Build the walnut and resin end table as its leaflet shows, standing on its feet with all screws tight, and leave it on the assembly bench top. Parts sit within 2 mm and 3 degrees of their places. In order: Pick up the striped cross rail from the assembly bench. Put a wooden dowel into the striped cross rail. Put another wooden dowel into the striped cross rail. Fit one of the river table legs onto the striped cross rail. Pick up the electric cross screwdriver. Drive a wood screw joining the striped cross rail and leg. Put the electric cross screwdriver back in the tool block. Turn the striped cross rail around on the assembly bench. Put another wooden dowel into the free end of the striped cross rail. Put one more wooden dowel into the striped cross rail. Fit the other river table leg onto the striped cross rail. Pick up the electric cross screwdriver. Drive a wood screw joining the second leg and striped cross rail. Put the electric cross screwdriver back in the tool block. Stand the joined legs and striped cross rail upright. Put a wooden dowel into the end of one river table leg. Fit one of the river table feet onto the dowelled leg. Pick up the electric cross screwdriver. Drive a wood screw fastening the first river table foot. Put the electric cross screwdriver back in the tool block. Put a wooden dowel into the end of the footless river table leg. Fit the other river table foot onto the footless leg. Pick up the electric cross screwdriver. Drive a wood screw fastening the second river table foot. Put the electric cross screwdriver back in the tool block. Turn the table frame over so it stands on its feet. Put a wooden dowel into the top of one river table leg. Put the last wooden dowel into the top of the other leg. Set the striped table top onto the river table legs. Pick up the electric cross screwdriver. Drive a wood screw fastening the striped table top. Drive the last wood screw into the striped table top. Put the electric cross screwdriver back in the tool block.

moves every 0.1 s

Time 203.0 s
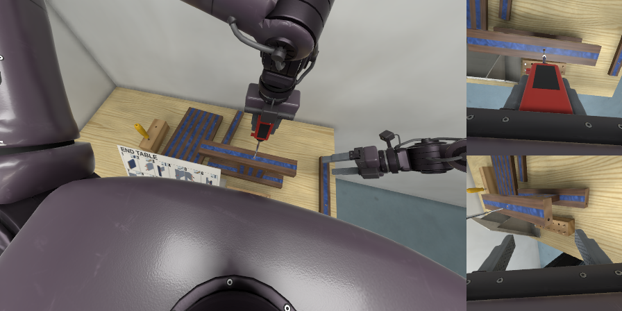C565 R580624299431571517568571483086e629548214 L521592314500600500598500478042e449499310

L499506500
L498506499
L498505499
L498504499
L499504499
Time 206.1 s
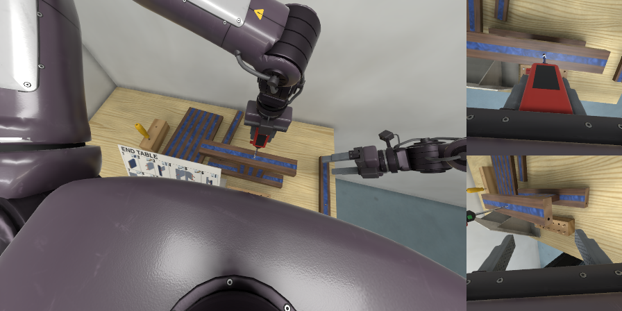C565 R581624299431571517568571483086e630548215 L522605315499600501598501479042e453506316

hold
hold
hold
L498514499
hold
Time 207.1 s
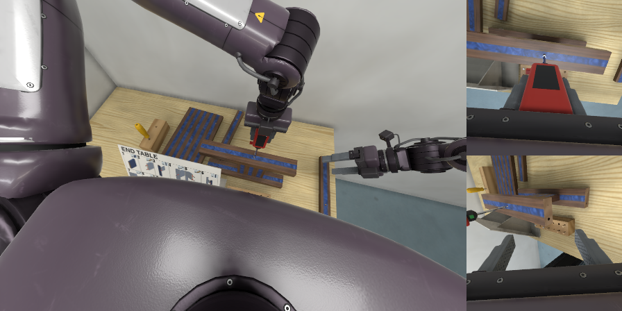C565 R581624299431571517568571483086e630548215 L522606315499600501598501479042e453507316

L498514499
L498514499
L498514499
L498514499
L498514499
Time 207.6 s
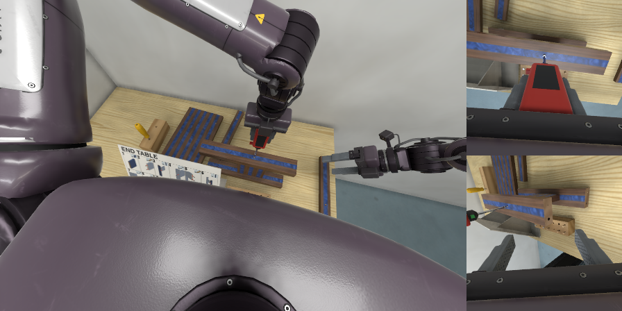C565 R581624299431571518568571483086e630548215 L522607315499600501598501480042e453507316

L498514499
L498514499
L498514499
L498514499
L498514499
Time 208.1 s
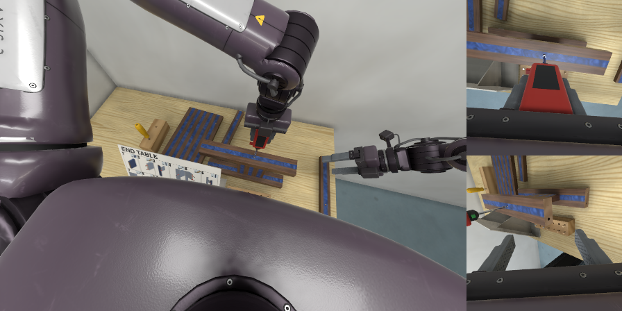C565 R581624299431571517568571483086e630548215 L522607315499600501598501480042e454507317

L498514499
L498514499
L498514499
L498514499
L498515499
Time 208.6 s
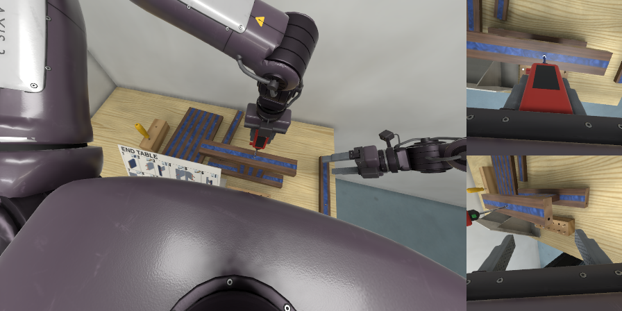C565 R581624299431571517568571483086e630548215 L522608315499600501598501480042e454507317

hold
hold
hold
hold
hold
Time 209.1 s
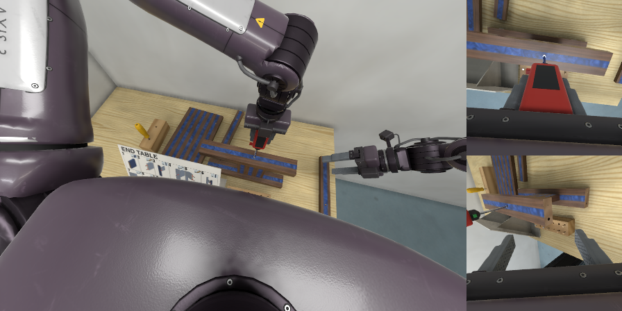C565 R581624299431571517568571483086e630548215 L522608315499600501598501480042e454508317

hold
hold
hold
L498513499
L498514499
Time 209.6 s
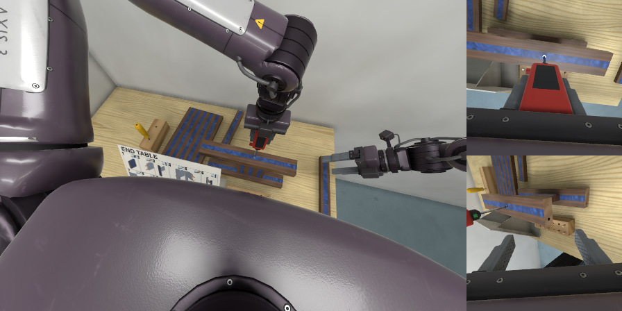C565 R581624299431571517568571483086e630548215 L522608315499600501598501480042e454508317

hold
L498514499
L498515499
hold
hold
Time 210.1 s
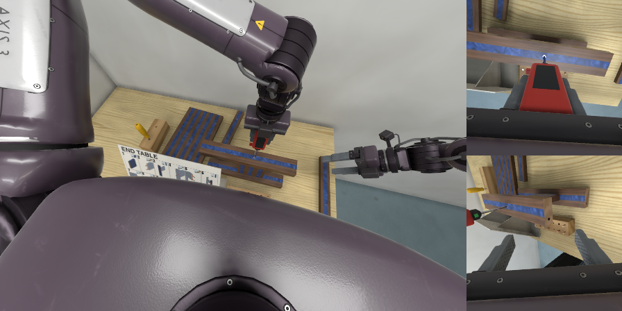C565 R581624299431571518568571483086e630548215 L522609315499600501598501480042e454508317

hold
hold
L498515499
hold
hold
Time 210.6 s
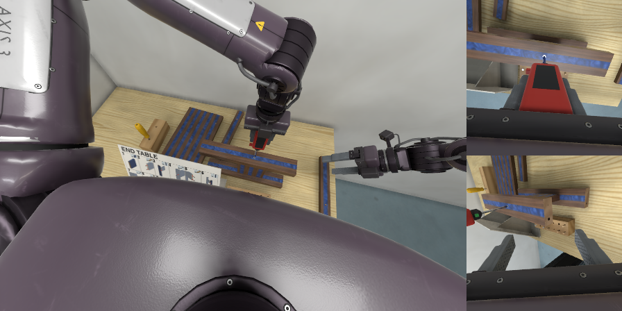C565 R581624299431571517568571483086e630548215 L522609315499600501598501480042e454508317

hold
hold
L498515499
hold
hold
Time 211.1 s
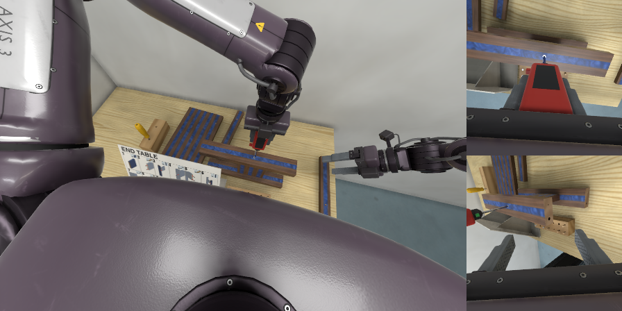C565 R581624299431571518568571483086e630548215 L522610315499600501598501481042e454509317

hold
hold
L498514499
L498515498
hold
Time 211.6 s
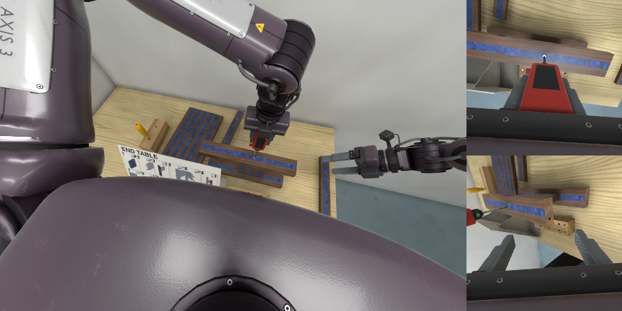C565 R581624299431571517568571483086e630548215 L522610315499600501598501481042e454509318

hold
hold
L498514499
hold
hold
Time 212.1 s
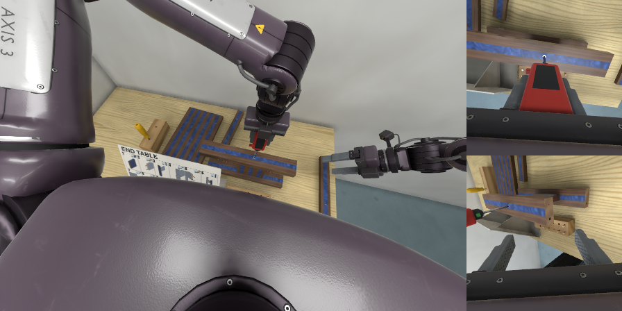C565 R581624299431571517568571483086e630548215 L522610315499600501598501481042e454509318

L498514499
hold
L498515499
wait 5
L497495499
L495476500
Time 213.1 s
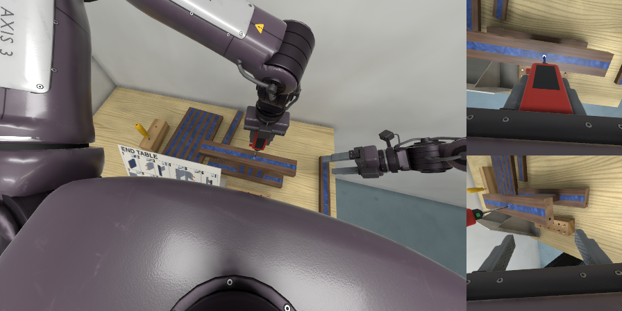C565 R580624299431571517568571482086e630548215 L521609315499600501598501479042e453508317

L486461508500501498500
L473460515500500497500
L461479523500500495500e453494493
L454500531501501494500e449506496
L453510535501501493500e449514496
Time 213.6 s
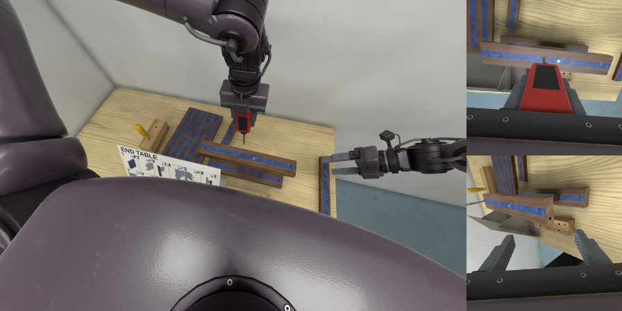C565 R580623299431571518569571483086e629548214 L506597326507600501597494477042e430505313

L454512536500500494500e453517494
L454512534500500494500e455519491
L453511533501500493500e454528490
L451511531502500493500e455534488
L449512531501500493500e460534486
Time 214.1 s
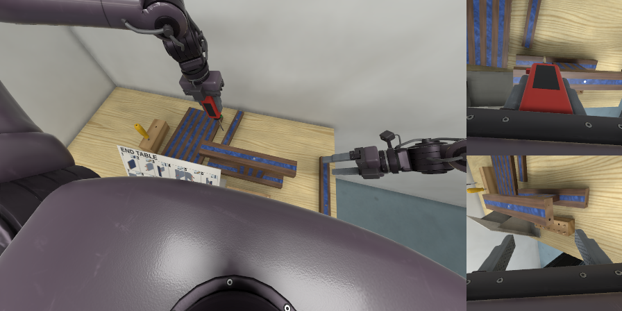C565 R581624298431571517568571483086e630548213 L480604344520598502595481477042e403518306

L448513530501500495500e469528486
L447513529501500497500e477525488
L446514524e482520489
L444515519e486514489
L443515516500501502500e491508492
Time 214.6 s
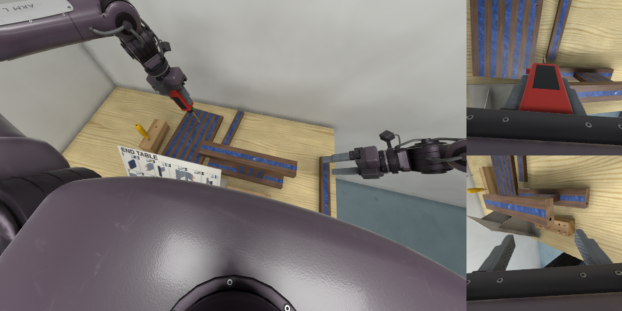C565 R581624298431571517569571482086e630548213 L451613359526597502594476477042e389531298

L443514516500501503500e496508497
L443514518500500506500e501506503
L442514518500500509500
L442513519500500510500
L442512519500500509500
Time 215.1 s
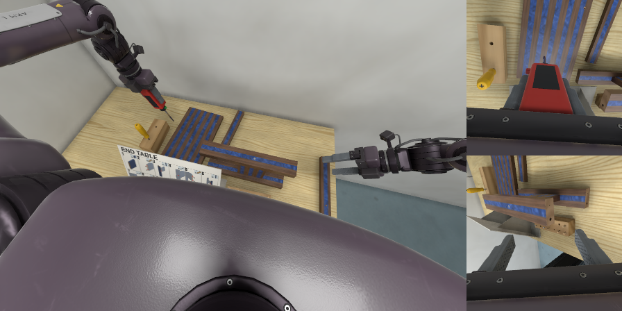C565 R581624298432571517569571482086e630548213 L419621369514599501596486476042e389534299

L443511519500500509500
L445513520500501509500
L456521517500501508500e519514522
L470529512500500505500e516522519
L486527506500500503500
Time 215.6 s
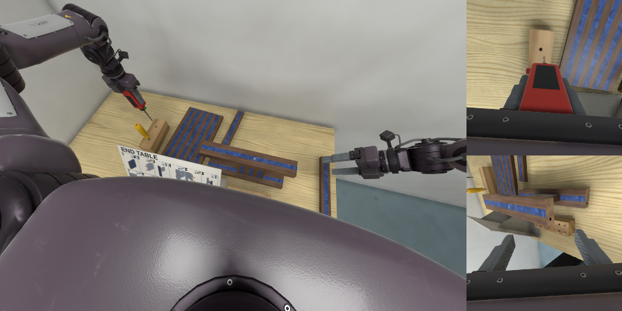C565 R581624298432571517569571482086e630548213 L392633379501600500597499476042e397540308

L498519502
L503511500
L503506498501500500500e502510502
L502502498e502508501
Le503503502
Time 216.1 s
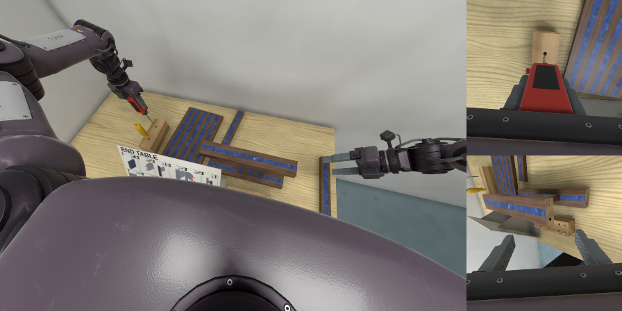C565 R581624298431571517569571482086e630548213 L391640379500600500597500476042e398545309

hold
L501498499
hold
hold
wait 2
L501498498
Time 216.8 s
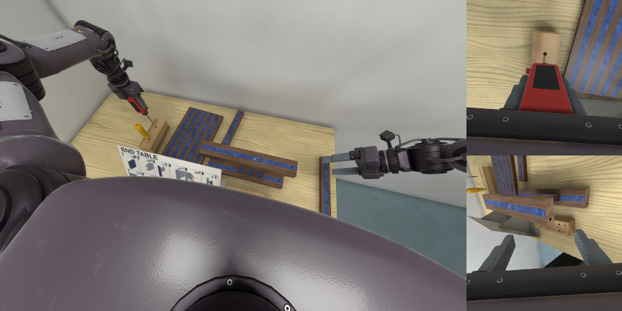C565 R581624298432571517569571482086e630548213 L391640379500600500597500476042e398545309

L502497497
hold
hold
hold
L502502499
